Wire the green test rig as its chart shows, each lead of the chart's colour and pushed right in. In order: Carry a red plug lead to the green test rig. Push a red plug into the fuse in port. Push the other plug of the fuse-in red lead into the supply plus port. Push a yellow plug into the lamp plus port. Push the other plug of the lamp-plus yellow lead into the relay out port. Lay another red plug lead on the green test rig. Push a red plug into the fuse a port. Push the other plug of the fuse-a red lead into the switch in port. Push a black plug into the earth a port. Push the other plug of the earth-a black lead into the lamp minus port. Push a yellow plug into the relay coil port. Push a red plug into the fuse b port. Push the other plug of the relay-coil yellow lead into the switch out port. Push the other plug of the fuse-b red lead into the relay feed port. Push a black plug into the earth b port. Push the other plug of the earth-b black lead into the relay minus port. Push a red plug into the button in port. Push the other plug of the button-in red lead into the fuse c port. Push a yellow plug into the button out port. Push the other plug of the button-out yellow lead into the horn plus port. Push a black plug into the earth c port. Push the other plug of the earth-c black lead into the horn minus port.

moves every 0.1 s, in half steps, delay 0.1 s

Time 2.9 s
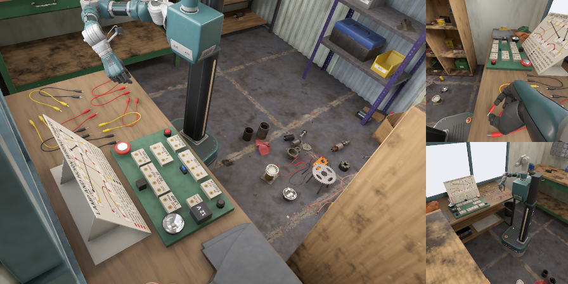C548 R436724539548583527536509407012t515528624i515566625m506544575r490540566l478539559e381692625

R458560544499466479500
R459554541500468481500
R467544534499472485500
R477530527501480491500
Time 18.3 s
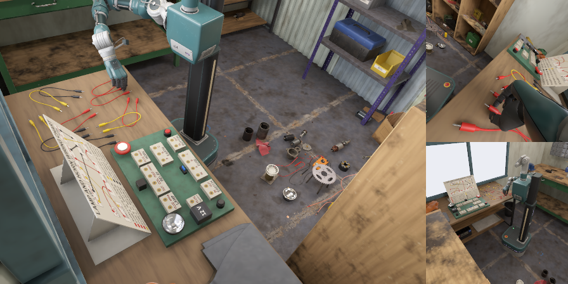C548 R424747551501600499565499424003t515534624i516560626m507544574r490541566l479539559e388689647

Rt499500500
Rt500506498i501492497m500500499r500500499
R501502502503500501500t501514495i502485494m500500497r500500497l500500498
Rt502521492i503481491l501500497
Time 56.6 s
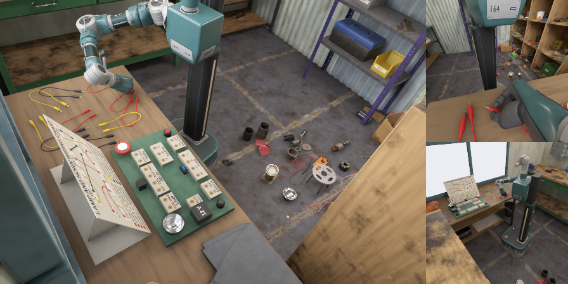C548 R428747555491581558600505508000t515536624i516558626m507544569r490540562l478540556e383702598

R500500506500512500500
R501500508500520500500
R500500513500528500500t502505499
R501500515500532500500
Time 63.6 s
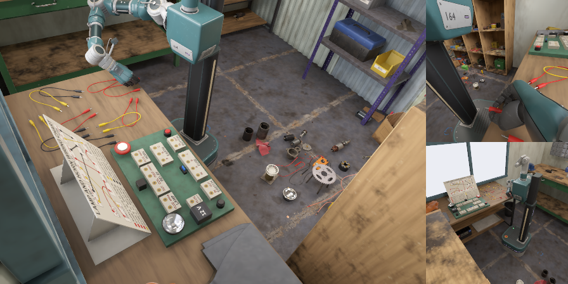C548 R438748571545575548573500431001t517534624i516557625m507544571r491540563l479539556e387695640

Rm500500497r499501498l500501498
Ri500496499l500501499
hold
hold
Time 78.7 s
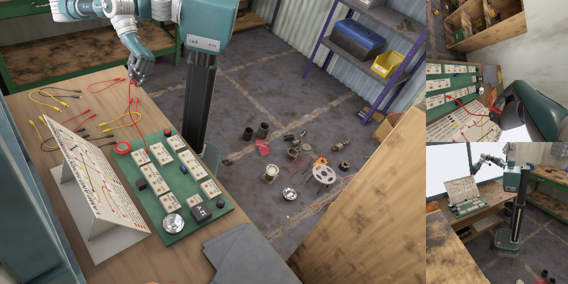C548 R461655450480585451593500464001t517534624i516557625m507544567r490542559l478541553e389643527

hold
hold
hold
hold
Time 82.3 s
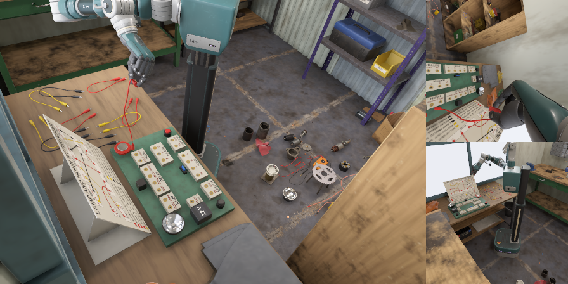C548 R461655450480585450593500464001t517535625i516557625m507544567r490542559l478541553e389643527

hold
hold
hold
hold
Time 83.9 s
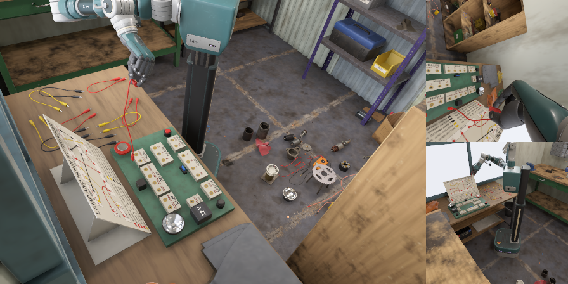C548 R461655450480585450593500464001t517535625i516557625m507544567r490542559l478541553e389643527

hold
hold
hold
hold
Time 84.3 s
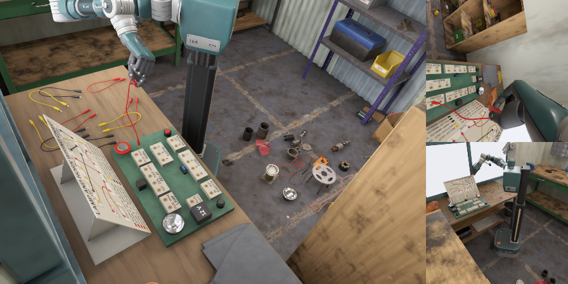C548 R461655450480585450593500464001t517535625i516557625m507544567r490542559l478541553e389643527

hold
hold
hold
hold
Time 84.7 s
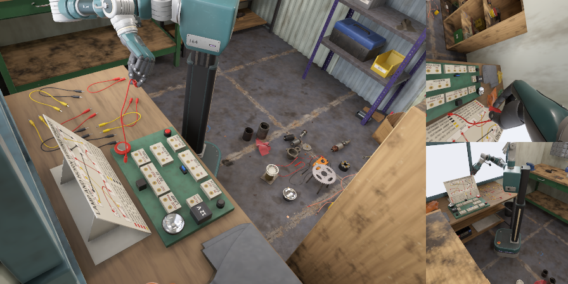C548 R461655450480585451593500464001t517535625i516557625m507544567r490542559l478541553e389643527

hold
hold
hold
hold
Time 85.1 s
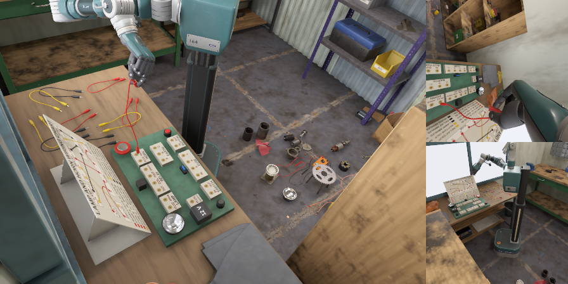C548 R461655450480585450593500464001t517535625i516557625m507544567r490542559l478541553e389643527

hold
hold
hold
hold
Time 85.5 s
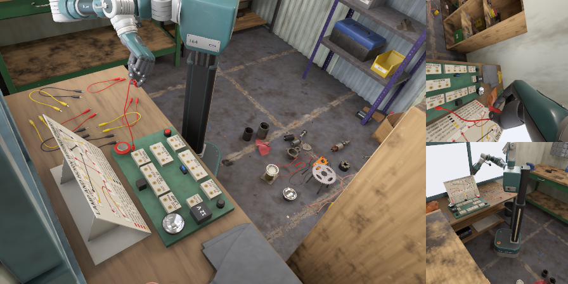C548 R461655450480585451593500464001t517535625i516557625m507544567r490542559l478541553e389643527

hold
hold
hold
hold
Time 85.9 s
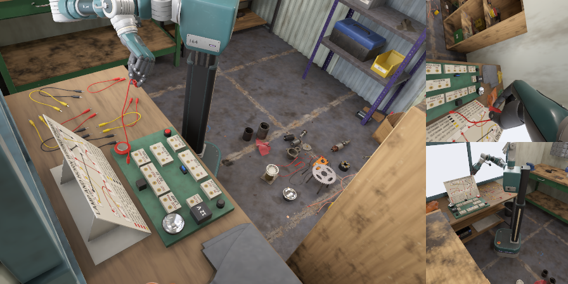C548 R461655450480585451593500464001t517535625i516557625m507544567r490542559l478541553e389643527

hold
hold
hold
hold
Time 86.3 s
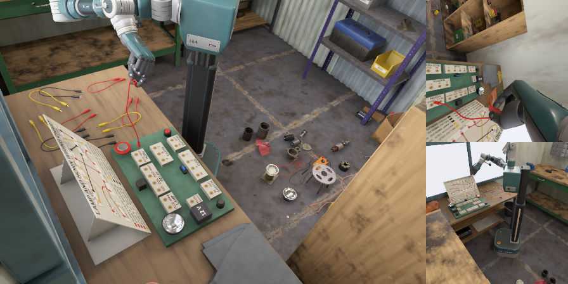C548 R461655450480585450593500464001t517535625i516557625m507544567r490542559l478541553e389643527

hold
hold
hold
hold
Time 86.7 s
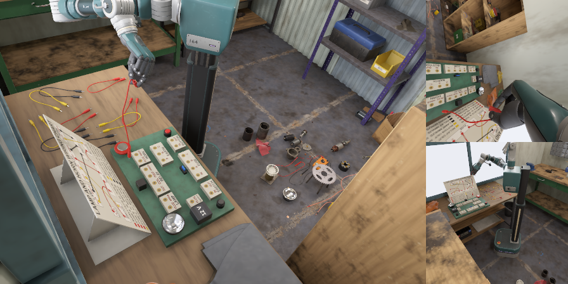C548 R461655450480585451593500464001t517535625i516557625m507544567r490542559l478541553e389643527

hold
hold
hold
hold
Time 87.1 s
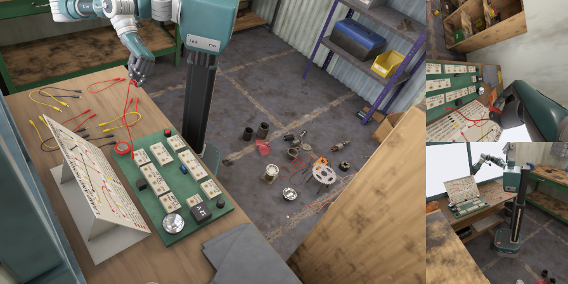C548 R461655450480585450593500464001t517535625i516557625m507544567r490542559l478541553e389643527

hold
hold
hold
hold
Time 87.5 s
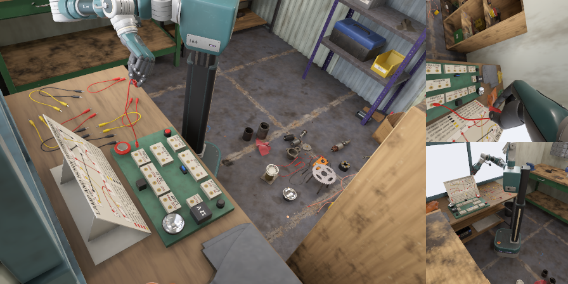C548 R461655450480585451593500464001t517535625i516557625m507544567r490542559l478541553e389643527

hold
hold
hold
hold
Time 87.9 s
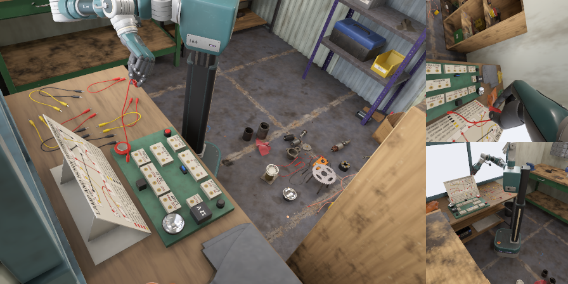C548 R461655450480585451593500464001t517535625i516557625m507544567r490542559l478541553e389643527

hold
hold
hold
hold
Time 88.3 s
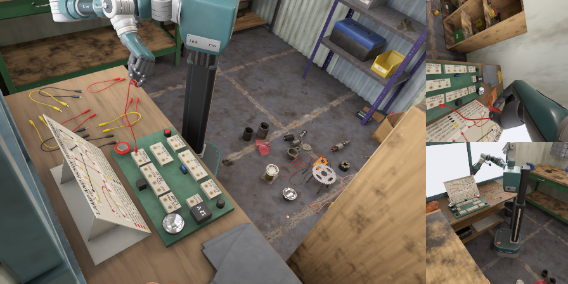C548 R461655450480585450593500464001t517535625i516557625m507544567r490542559l478541553e389643527

hold
hold
hold
hold
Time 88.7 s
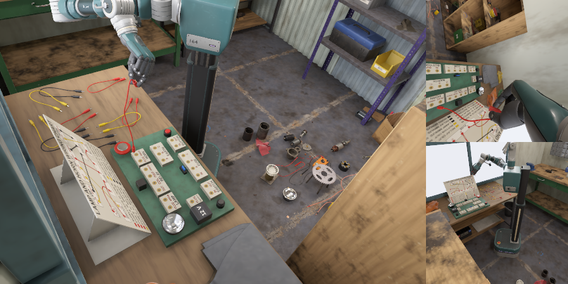C548 R461655450480585450593500464001t517535625i516557625m507544567r490542559l478541553e389643527

hold
hold
hold
hold
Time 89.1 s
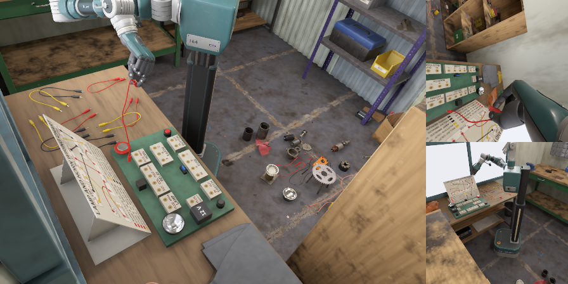C548 R461655450480585450593500464001t517535625i516557625m507544567r490542559l478541553e389643527

hold
hold
hold
hold
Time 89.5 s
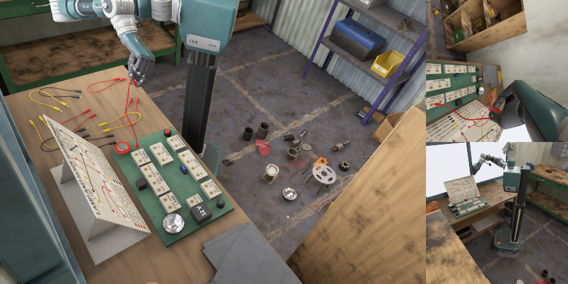C548 R461655450480585450593500464001t517535625i516557625m507544567r490542559l478541553e389643527

hold
hold
hold
hold
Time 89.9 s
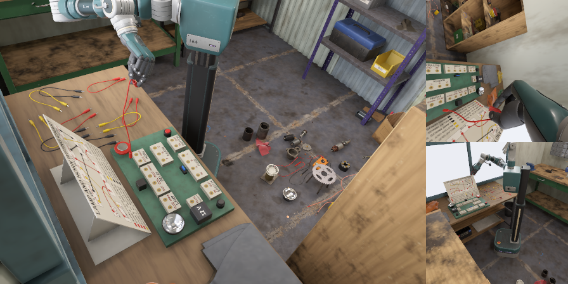C548 R461655450480585450593500464001t517535625i516557625m507544567r490542559l478541553e389643527

hold
hold
hold
hold
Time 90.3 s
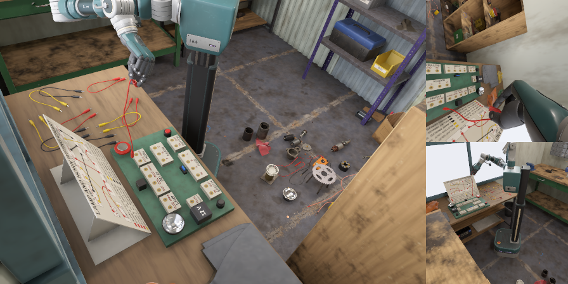C548 R461655450480585451593500464001t517535625i516557625m507544567r490542559l478541553e389643527

hold
hold
hold
hold
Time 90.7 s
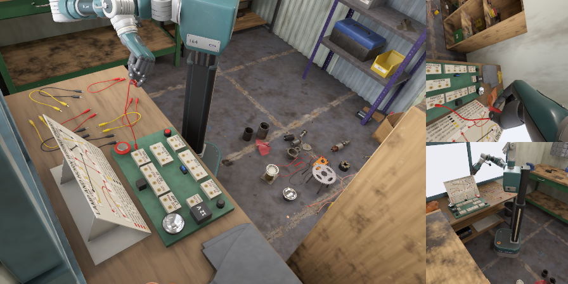C548 R461655450480585450593500464001t517535625i516557625m507544567r490542559l478541553e389643527

hold
hold
hold
hold
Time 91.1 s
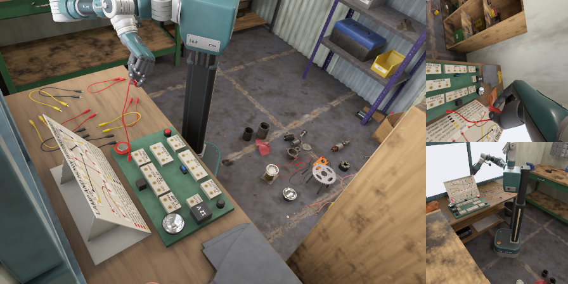C548 R461655450480585450593500464001t517535625i516557625m507544567r490542559l478541553e389643527

hold
hold
hold
hold
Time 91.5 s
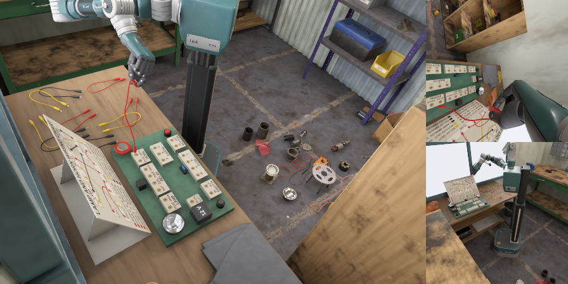C548 R461655450480585451593500464001t517535625i516557625m507544567r490542559l478541553e389643527

hold
hold
hold
hold
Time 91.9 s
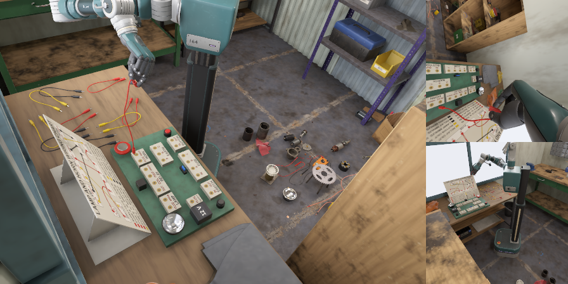C548 R461655450480585450593500464001t517535625i516557625m507544567r490542559l478541553e389643527

hold
hold
hold
hold
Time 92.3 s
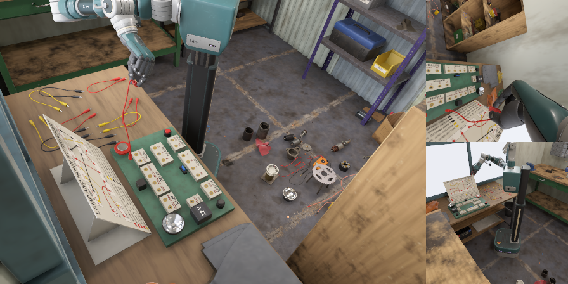C548 R461655450480585451593500464001t517535625i516557625m507544567r490542559l478541553e389643527

hold
Rt499506498i500496499
hold
hold
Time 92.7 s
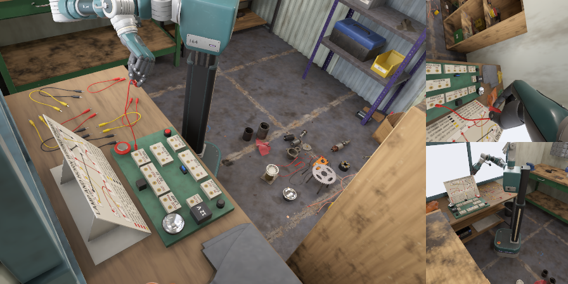C548 R461655450480585451593500464001t517535625i516557625m507544567r490542559l478541553e389643527

hold
hold
hold
hold
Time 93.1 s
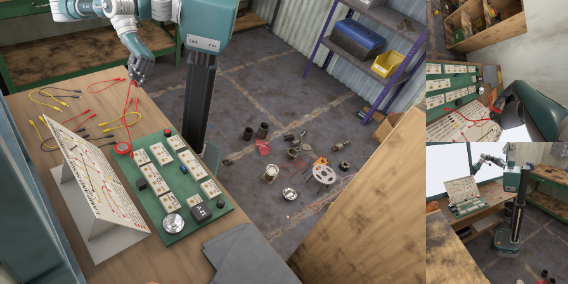C548 R461655450480585450593500464001t516535624i516558626m507544567r490542559l478541553e389643527

hold
hold
hold
hold
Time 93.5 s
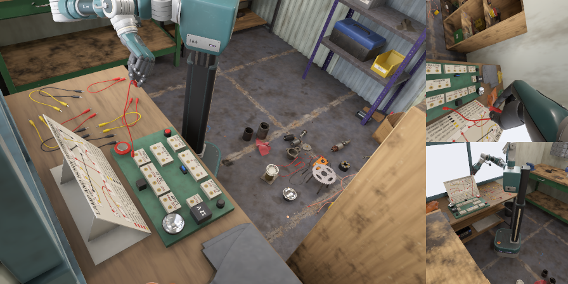C548 R461655450480585450593500464001t516535624i516558626m507544567r490542559l478541553e389643527

hold
Rt501505498i501494498
hold
hold
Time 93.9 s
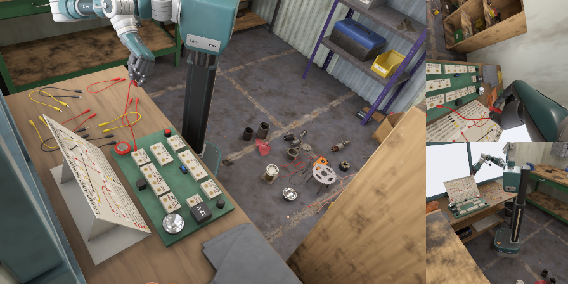C548 R461655450480585450593500464001t516535624i516558626m507544567r490542559l478541553e389643527

hold
hold
hold
hold
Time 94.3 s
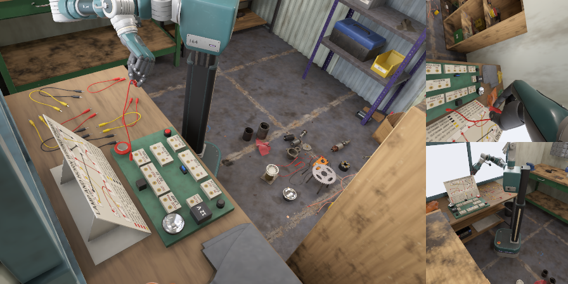C548 R461655450480585450593500464001t516535624i516557625m507544567r490542559l478541553e389643527

hold
hold
hold
hold
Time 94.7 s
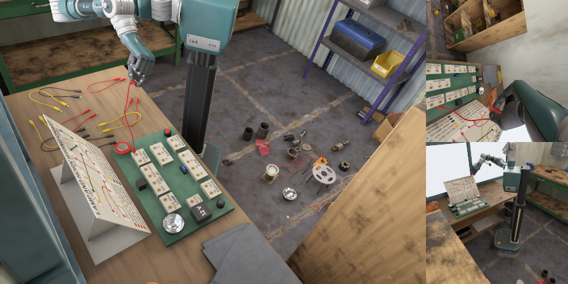C548 R461655450480585450593500464001t516535624i516557625m507544567r490542559l478541553e389643527

hold
hold
hold
hold
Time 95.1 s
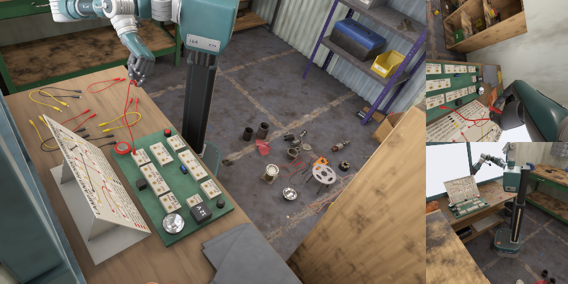C548 R461655450480585450593500464001t516535624i516557625m507544567r490542559l478541553e389643527

hold
hold
hold
hold
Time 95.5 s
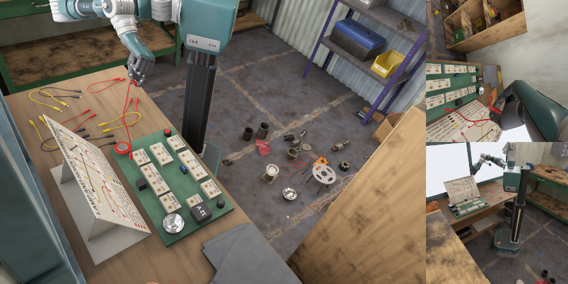C548 R461655450480585451593500464001t516535624i516557625m507544567r490542559l478541553e389643527

hold
hold
hold
hold
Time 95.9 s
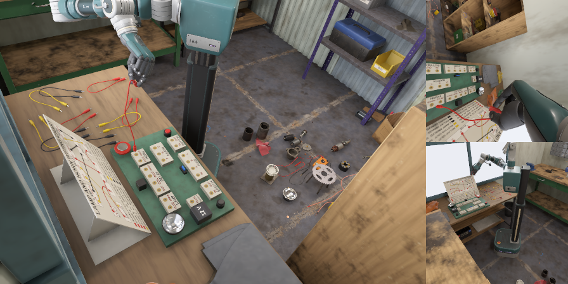C548 R461655450480585450593500464001t516535624i516557625m507544567r490542559l478541553e389643527

hold
hold
hold
hold
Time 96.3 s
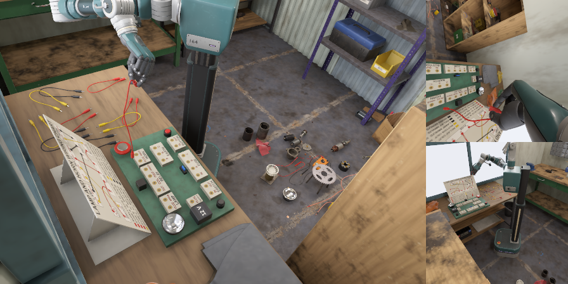C548 R461655450480585450593500464001t516535624i516557625m507544567r490542559l478541553e389643527

hold
hold
hold
hold
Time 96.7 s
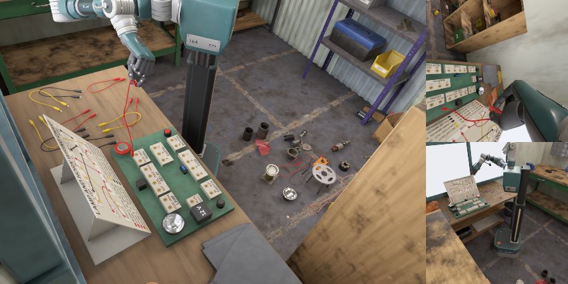C548 R461655450480585450593500464001t516535624i516557625m507544567r490542559l478541553e389643527

hold
hold
hold
hold
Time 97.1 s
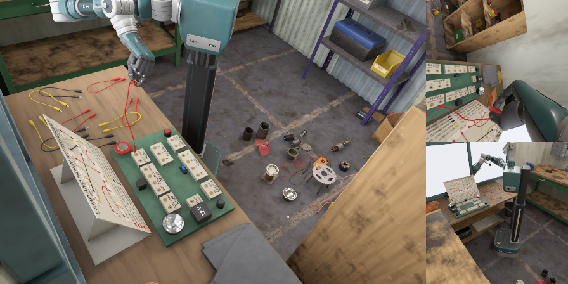C548 R461655450480585450593500464001t516535624i516557625m507544567r490542559l478541553e389643527

hold
hold
hold
hold
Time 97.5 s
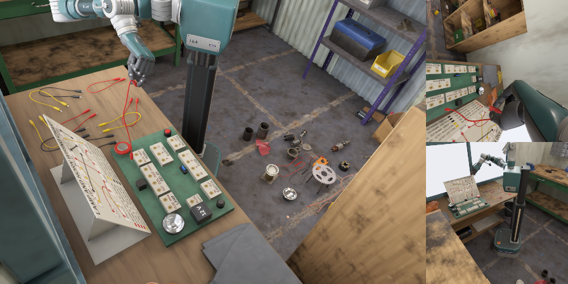C548 R461655450480585451593500464001t516535624i516557625m507544567r490542559l478541553e389643527

hold
hold
hold
hold
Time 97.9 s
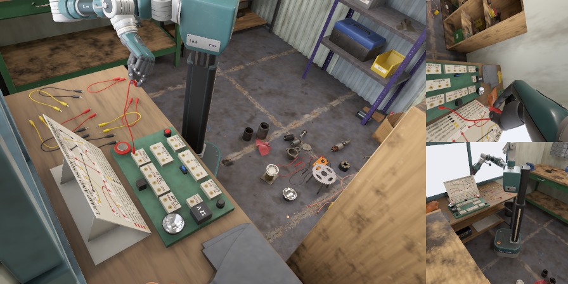C548 R461655450480585450593500464001t516535624i516557625m507544567r490542559l478541553e389643527

hold
hold
hold
hold
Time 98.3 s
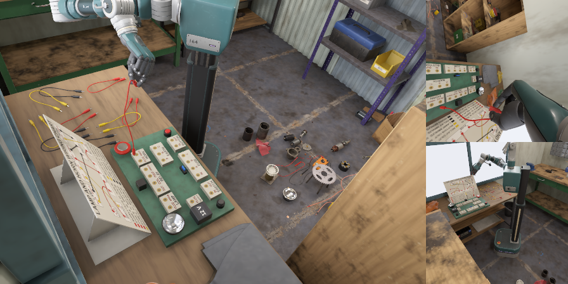C548 R461655450480585450593500464001t516535624i516557625m507544567r490542559l478541553e389643527

hold
hold
hold
hold
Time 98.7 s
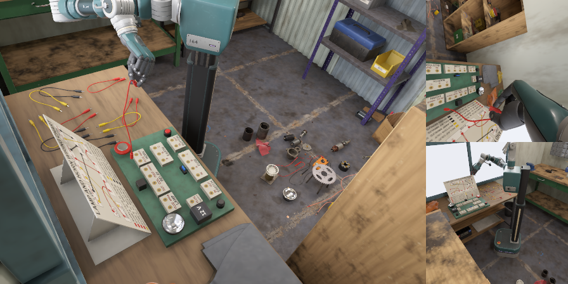C548 R461655450480585450593500464001t516535624i516557625m507544567r490542559l478541553e389643527

hold
hold
hold
hold
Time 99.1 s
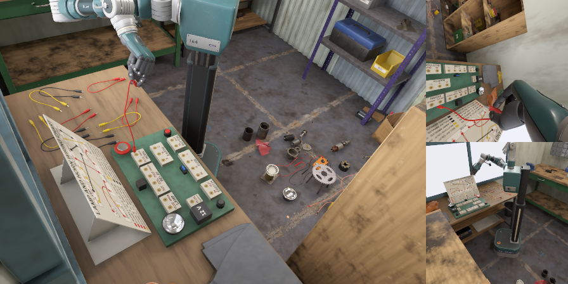C548 R461655450480585450593500464001t516535624i516557625m507544567r490542559l478541553e389643527

hold
hold
hold
hold
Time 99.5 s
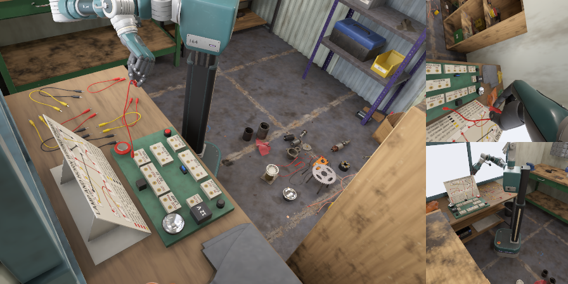C548 R461655450480585450593500464001t516535624i516557625m507544567r490542559l478541553e389643527

hold
hold
hold
hold
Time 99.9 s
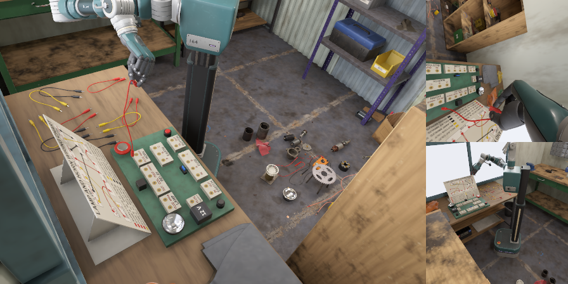C548 R461655450480585450593500464001t516535624i516557625m507544567r490542559l478541553e389643527

hold
Rt502505499
hold
hold
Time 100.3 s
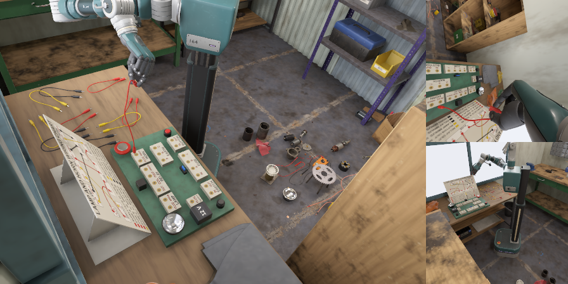C548 R461655450480585450593500464001t517535624i516557625m507544567r490542559l478541553e389643527

hold
hold
hold
Rt499505498
